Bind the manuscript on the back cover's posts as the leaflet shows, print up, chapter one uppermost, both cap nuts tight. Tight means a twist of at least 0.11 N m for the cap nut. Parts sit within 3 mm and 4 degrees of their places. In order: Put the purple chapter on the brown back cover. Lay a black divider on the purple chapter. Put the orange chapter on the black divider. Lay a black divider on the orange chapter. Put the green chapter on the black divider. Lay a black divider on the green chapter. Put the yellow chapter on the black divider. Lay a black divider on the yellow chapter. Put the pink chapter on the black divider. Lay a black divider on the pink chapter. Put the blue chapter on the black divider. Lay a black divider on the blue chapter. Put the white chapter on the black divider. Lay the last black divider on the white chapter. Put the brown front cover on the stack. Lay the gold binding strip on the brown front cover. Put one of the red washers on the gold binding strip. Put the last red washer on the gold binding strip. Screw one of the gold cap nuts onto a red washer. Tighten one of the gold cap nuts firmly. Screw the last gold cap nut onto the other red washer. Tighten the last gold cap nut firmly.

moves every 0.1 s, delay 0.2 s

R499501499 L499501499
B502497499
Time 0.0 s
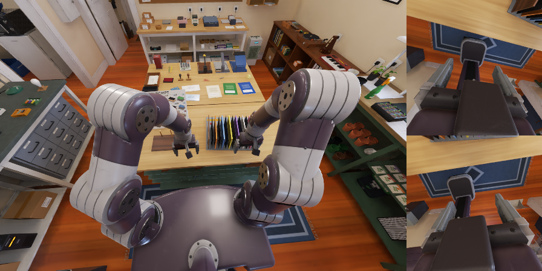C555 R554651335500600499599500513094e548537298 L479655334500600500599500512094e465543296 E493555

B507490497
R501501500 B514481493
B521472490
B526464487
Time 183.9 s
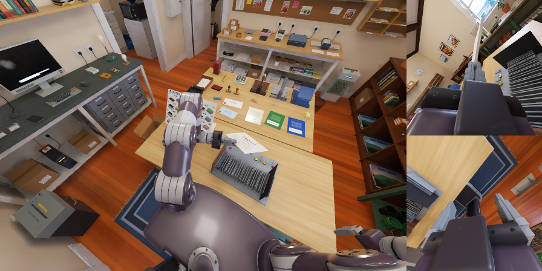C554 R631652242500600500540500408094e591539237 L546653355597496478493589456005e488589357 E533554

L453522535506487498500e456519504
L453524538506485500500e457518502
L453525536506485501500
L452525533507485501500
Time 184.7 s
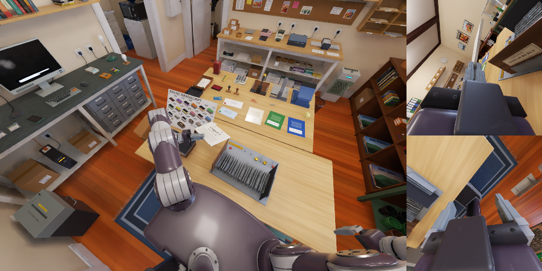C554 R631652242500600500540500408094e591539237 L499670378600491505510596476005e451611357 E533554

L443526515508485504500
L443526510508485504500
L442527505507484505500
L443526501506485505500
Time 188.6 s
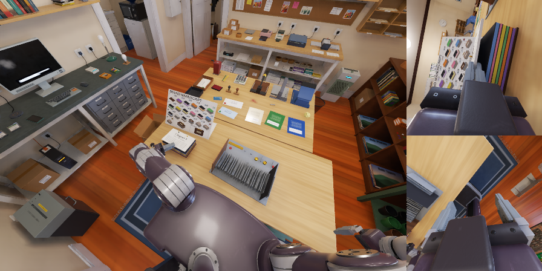C554 R631652242500600500540500408094e592539237 L447705384586510549495599490005e425644332 E533554

hold
hold
hold
hold
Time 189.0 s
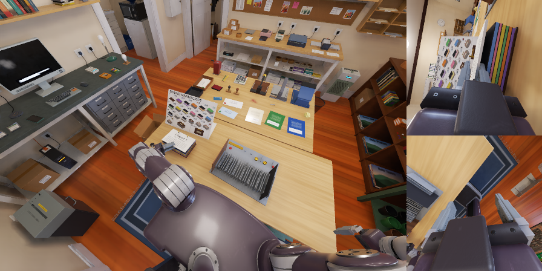C554 R631652242500600500540500408094e592539237 L447705384586510549494599490021e425643332 E533554

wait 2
L494501491
L489501483
L488500481
L490500484499501500514
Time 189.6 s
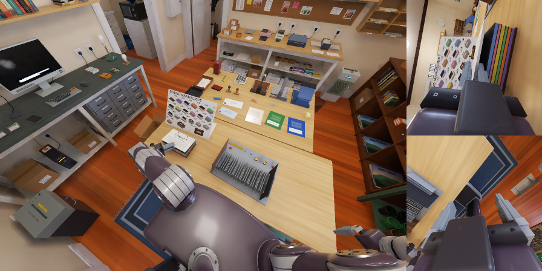C554 R631652242500600500540500408094e591539237 L447705384586510549494599490016e424643331 E533554

L494498490499500500500
L498494496499500499500
L503483500497500496500
L510471504496501494500
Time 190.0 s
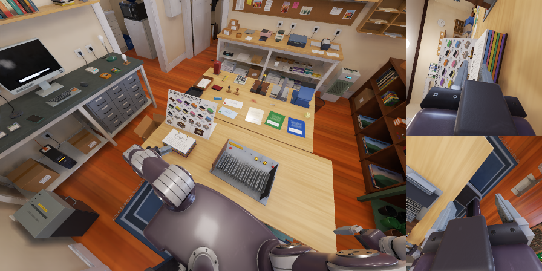C553 R631652242500600500540500408094e592539237 L442705377586510550494599489030e420641328 E533554

L523464513495502494500
L537464523495503494500
L543468531495500495500
L545473537494496496500
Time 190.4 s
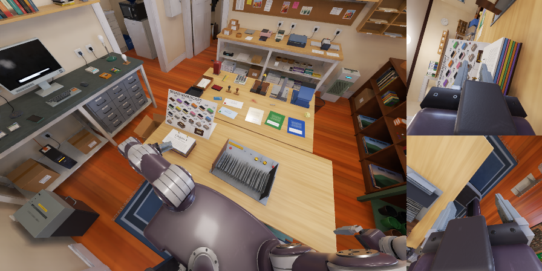C553 R631652242500600500540500408094e592539237 L447693379587507549501599484030e420629333 E533554

L544479541493492497500
L543484543491488498500
L545488542489485498500
L548492538487484499500
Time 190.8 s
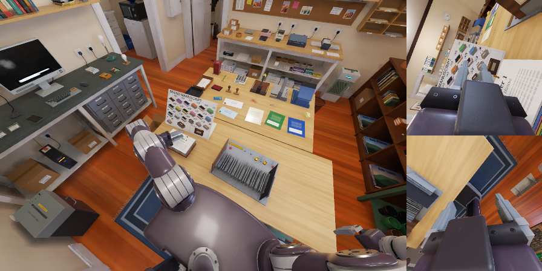C554 R631652242500600500540500408094e591539237 L466681395585506552508596475030e431615346 E533554

Re496498499 L552497532484482500500e555465524
L555502524482480502500
L555506513481478503500
L553509502480478504500
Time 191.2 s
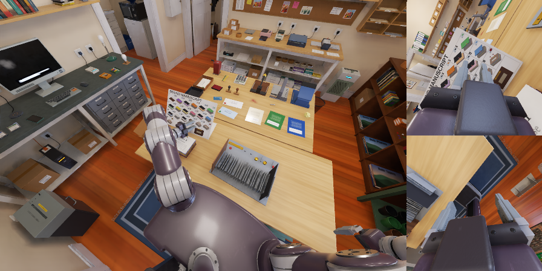C554 R631652242500600500540500408094e591539237 L487677413571517569518590459030e452602357 E533554

L550508492481478505500
L547506483483478504500
L546501477485477503500
L546498472487477501500
